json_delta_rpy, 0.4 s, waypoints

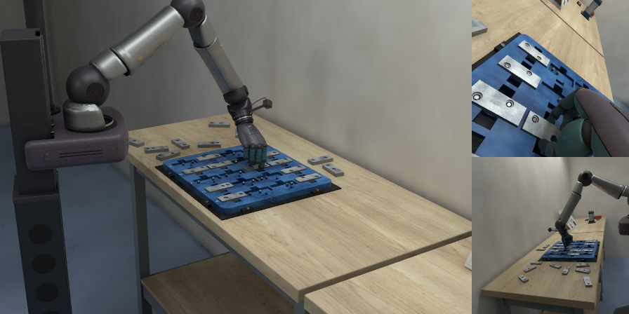R 559 90 27, 0 0 -100, 21 -98 0, 12, tips 14 27 124, 16 65 125, 7 43 69, -10 40 62, -19 34 62. Base. Camera -11 -1737 810, 25 90 -37, 96 -26 0

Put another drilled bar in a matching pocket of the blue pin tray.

{"arm": {"position": {"x": 0.1, "y": 0.1, "z": 2.1}, "grip": 0.18, "thumb": {"thumb_x": -0.2, "thumb_y": -4.5, "thumb_z": 0.1}, "index": {"index_x": -0.5, "index_y": 4.7, "index_z": 0.1}, "middle": {"middle_x": -0.1, "middle_y": 0.0, "middle_z": 0.4}, "ring": {"ring_x": -0.2, "ring_y": 0.0, "ring_z": -0.7}, "little": {"little_x": 0.0, "little_y": 0.0, "little_z": 1.0}}, "base": {"forward": -0.1, "left": 0.5, "turn_left": 0.0}}
